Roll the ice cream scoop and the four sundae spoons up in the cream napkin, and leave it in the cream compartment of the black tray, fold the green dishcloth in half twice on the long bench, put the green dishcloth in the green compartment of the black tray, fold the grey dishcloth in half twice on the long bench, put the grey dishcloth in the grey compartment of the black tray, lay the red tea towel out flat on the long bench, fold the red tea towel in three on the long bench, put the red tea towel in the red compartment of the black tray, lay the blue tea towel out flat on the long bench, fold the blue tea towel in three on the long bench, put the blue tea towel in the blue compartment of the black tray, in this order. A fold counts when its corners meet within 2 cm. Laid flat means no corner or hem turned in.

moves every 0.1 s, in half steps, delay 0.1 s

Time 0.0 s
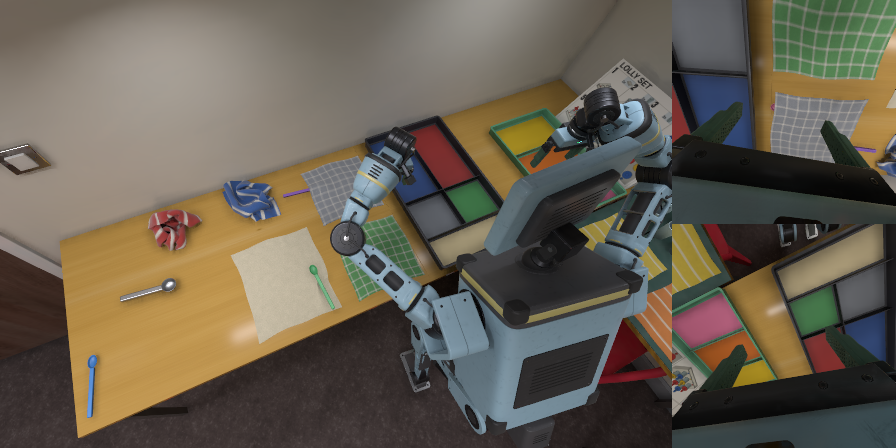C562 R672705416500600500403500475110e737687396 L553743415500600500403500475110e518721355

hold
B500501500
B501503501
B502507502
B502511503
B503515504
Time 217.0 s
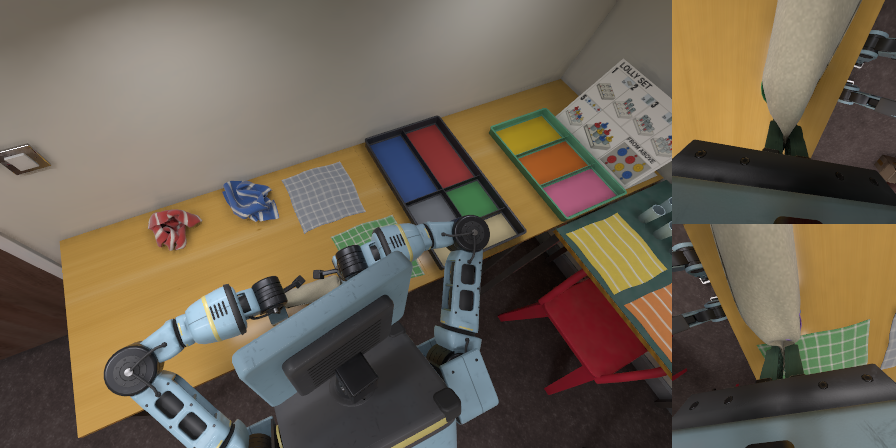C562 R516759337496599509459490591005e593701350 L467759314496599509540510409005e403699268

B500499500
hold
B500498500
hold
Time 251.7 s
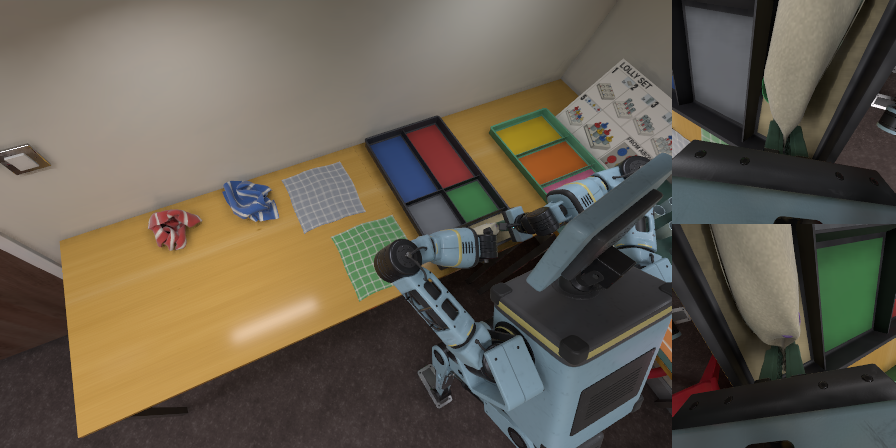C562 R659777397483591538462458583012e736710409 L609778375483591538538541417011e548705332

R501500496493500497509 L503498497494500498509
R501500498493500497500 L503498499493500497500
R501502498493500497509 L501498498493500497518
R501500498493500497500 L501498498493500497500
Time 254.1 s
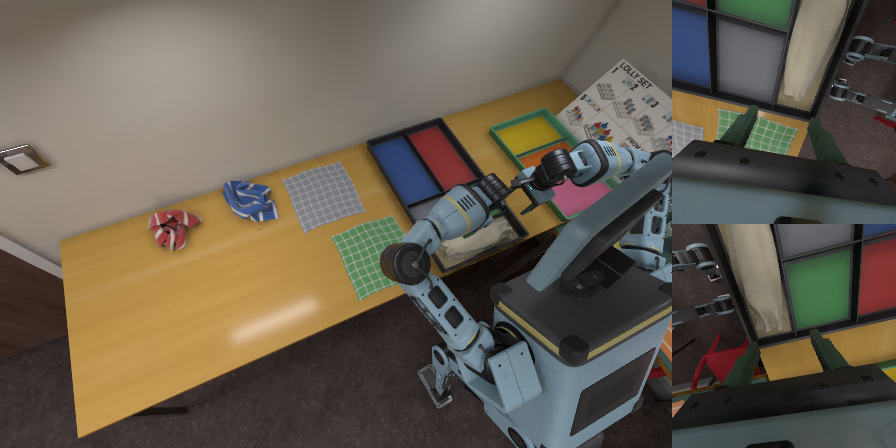C562 R659739400498600505459494591070e737695404 L607739377497600505541506409070e549692326

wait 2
R500500500 L500500500
hold
B500502500
B500506500
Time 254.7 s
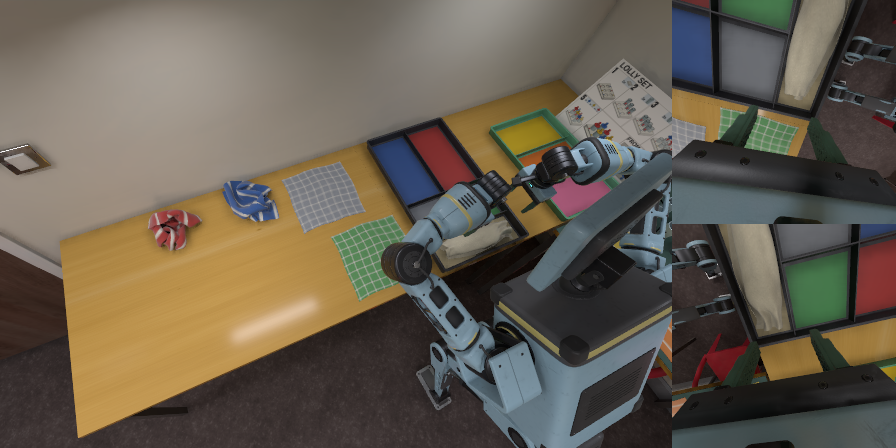C562 R659738400498600505459494591070e736694403 L607737378497600505541505409070e549691326

B500510500
B499513500
B499517500
B499520500
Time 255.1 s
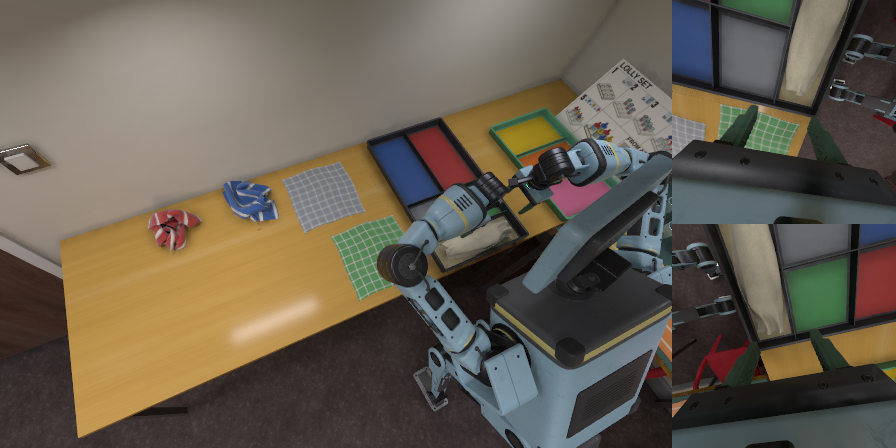C562 R655738399498600505459494591070e733694402 L604737376497600505541505409070e546691324

B499524500
B499527500
B499529500
B499531500
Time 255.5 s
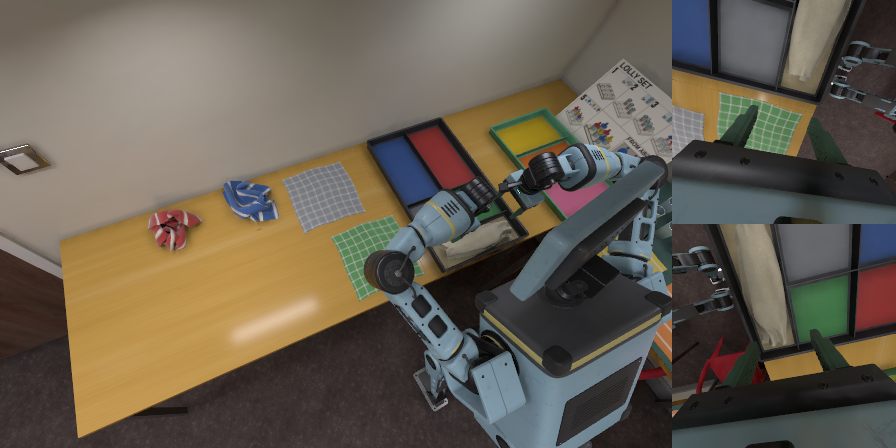C562 R646738394498600505459494591070e724694397 L595737371497600505541505409070e537691320

B499534500
B498536500
B498537500
B499538499
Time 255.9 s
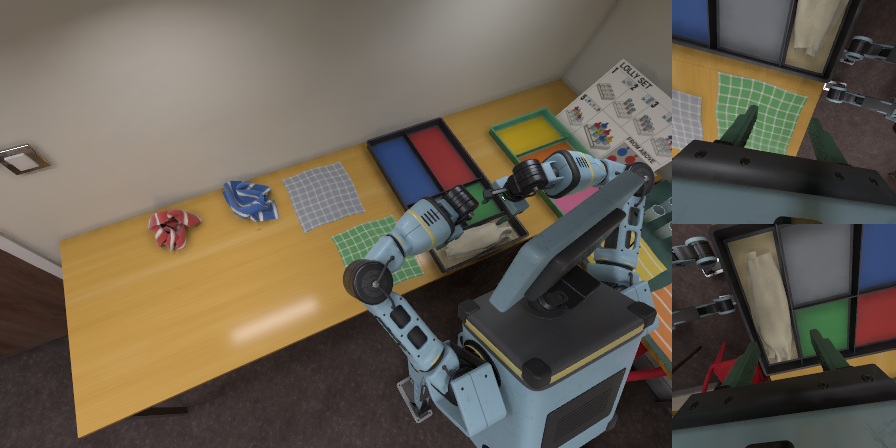C562 R633738388498600505459494591070e711694391 L582737365497600505541505409070e524691313

B499538499
B498538500
B498538500
B499538500
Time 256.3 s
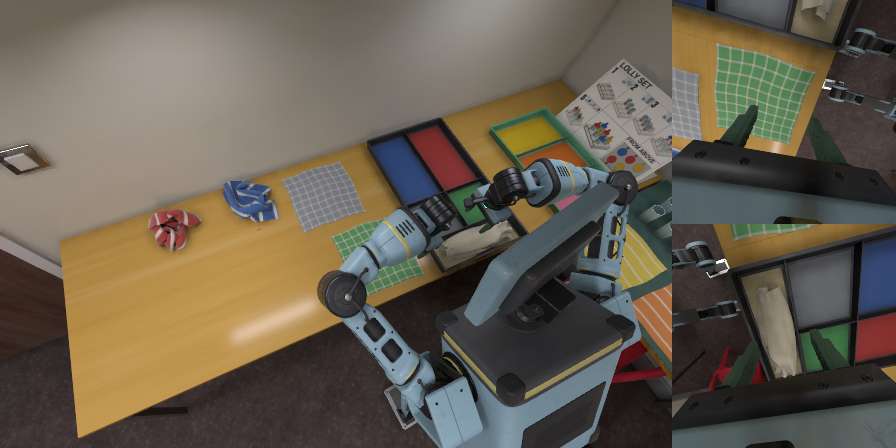C562 R618738380498600505459494591070e696694383 L567738358497600505541505409070e509691306

B499536500
B498535500
B498533500
B499531500
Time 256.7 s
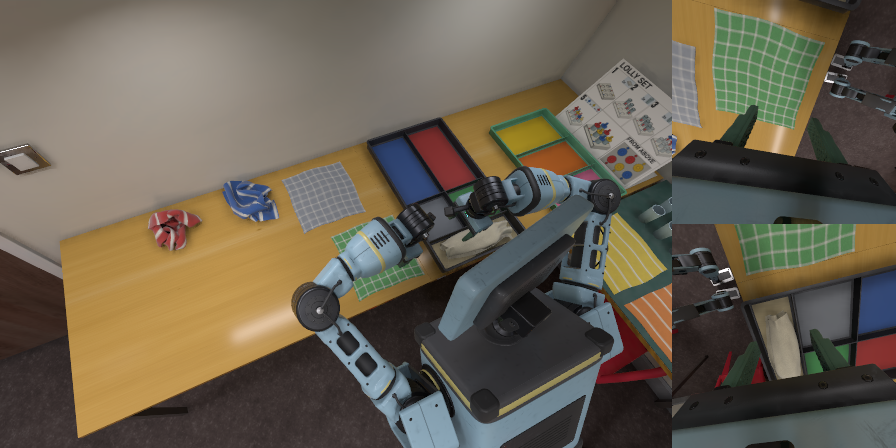C562 R604738373498600505459494591070e681694376 L552738351497600505541505409070e495691299

B499528500
B499526500
B499523500
B499519500
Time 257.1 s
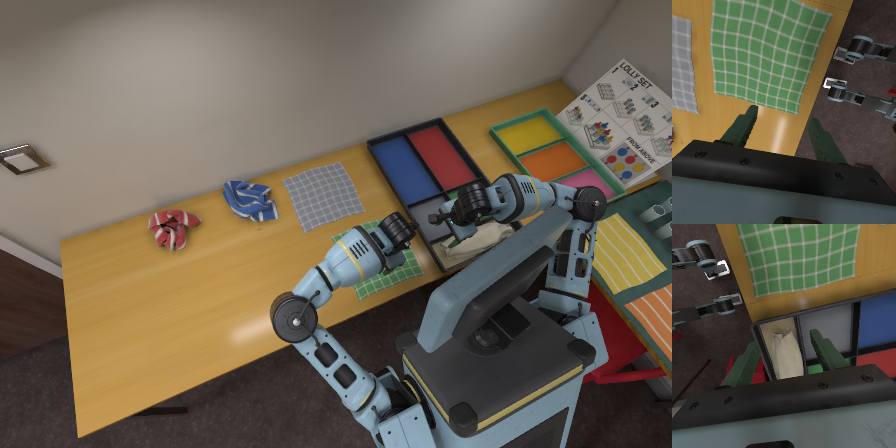C562 R593738368498600505459494591070e670694370 L541738345497600505541505409070e483691293

B499516500
B500512500
B500508500
B500504500
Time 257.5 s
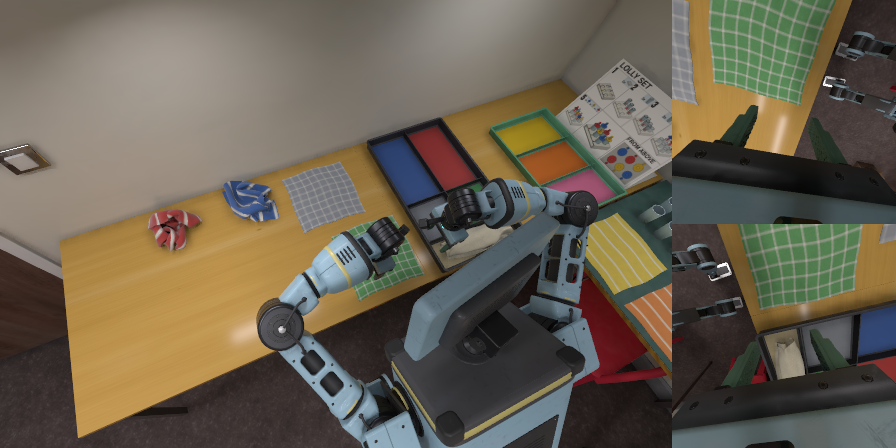C562 R586738364498600505459494591070e664694367 L535737341497600505541506409070e477691290

hold
hold
hold
hold
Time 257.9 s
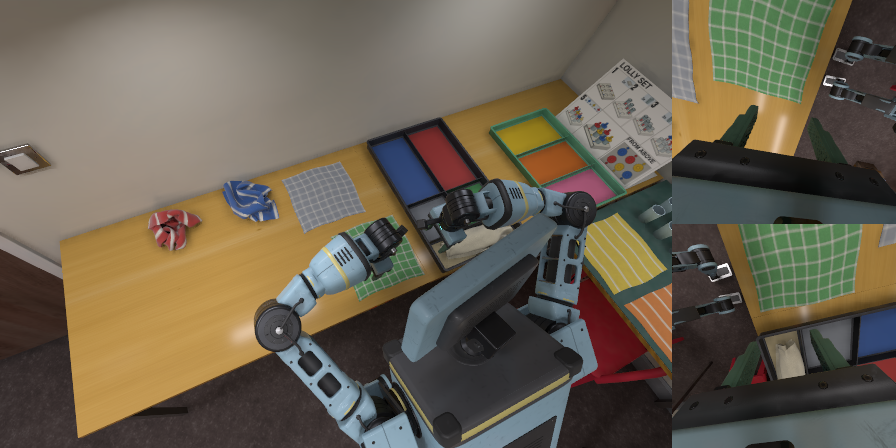C562 R585738364498600505459494591070e663694367 L534737341497600505541505409070e476691290

hold
R496512505500500500497 L495512507500500500497
R491524512498500499491 L490526513498500499491
R484538519 L484542519
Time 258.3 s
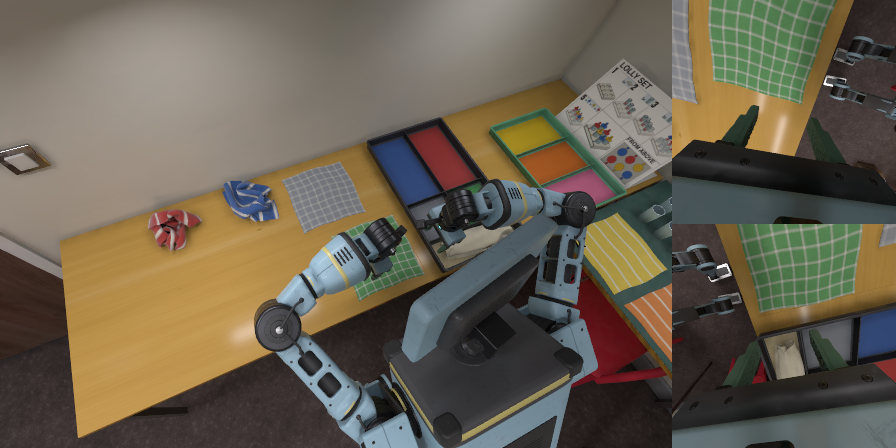C562 R585739364498600505459494591062e663694367 L533739342497600505541505409061e476691290

R477548525498500499494 L482552525498500499494
R477554527498500499500 L482556530498500499500
R477556525496500499494 L485556533498500499494
R477556525 L485556533499500497500
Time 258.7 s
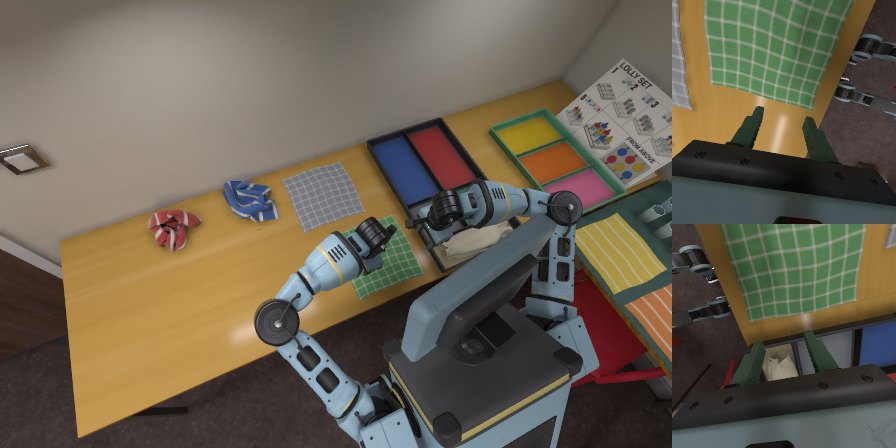C562 R580750370499600503459497591050e658699370 L529750348498600503541503409049e475698293

R477556525498500499494e477522510 L481556531498500499494e502528516
R475552525498500499500 L480556531498500499500e501526513
R477548525498500499497 L478552528498500499497e501528513
R481542521498500499500 L482542525498500499500e499524508
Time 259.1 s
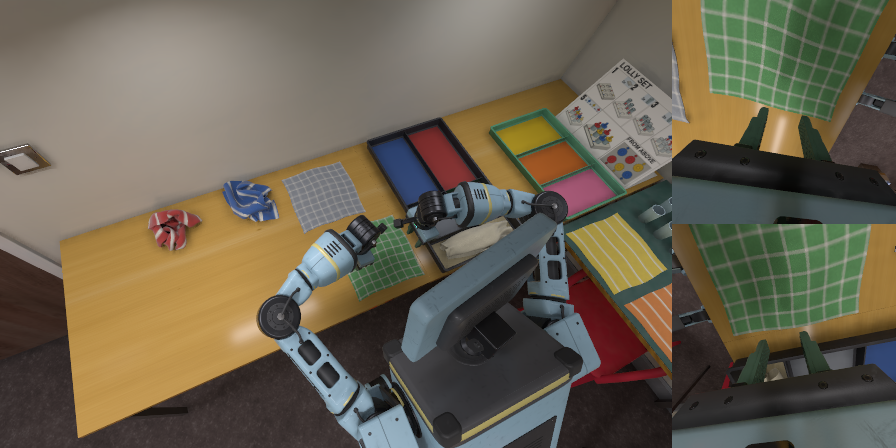C562 R575762375500600501459499591040e653705372 L526763354499600501541501409040e475704296

R486530514 L488532519
R493516506 L496516509
hold
hold
